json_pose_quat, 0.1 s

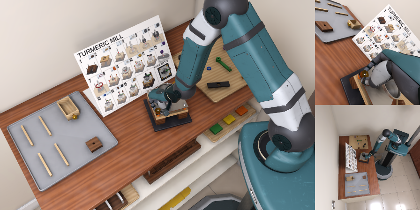R 363 -342 102, 0 0 -100, 64 -77 0, 8, tips 10 30 124, 16 63 126, 6 44 70. Base. Camera 430 361 1029, -6 -62 -78, -99 11 -1
{"arm": {"position": [0.363, -0.342, 0.102], "rotation": [0.000, 0.940, 0.342, -0.002], "gripper": 0.008, "thumb": [0.010, 0.030, 0.124], "index": [0.016, 0.063, 0.126], "middle": [0.006, 0.044, 0.070]}, "base": [0.000, 0.000, 0.000]}

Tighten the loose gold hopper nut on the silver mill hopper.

{"arm": {"position": [0.362, -0.343, 0.102], "rotation": [0.000, 0.940, 0.341, -0.001], "gripper": 0.005, "thumb": [0.017, 0.029, 0.123], "index": [0.015, 0.064, 0.125]}}
